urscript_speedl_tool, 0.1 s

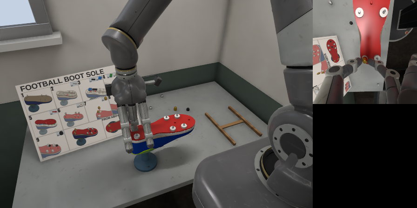R -88 459 529, 0 100 0, 27 0 -96, 15, tips 0 -20 176, 30 125 157, 0 18 178, -30 125 157. Base. Camera 656, -1 59 81, 100 2 0

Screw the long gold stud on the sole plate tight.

speedl(in_tool([0.000, 0.000, 0.000, 0.00, 0.00, 0.00]), a=5)
rq_move(255)
set_thumb([0.000, 0.011, 0.000])
set_index([0.000, 0.000, 0.000])
set_middle([0.000, -0.012, -0.007])
set_ring([0.000, 0.000, 0.000])
set_base([0.000, 0.000, 0.00])
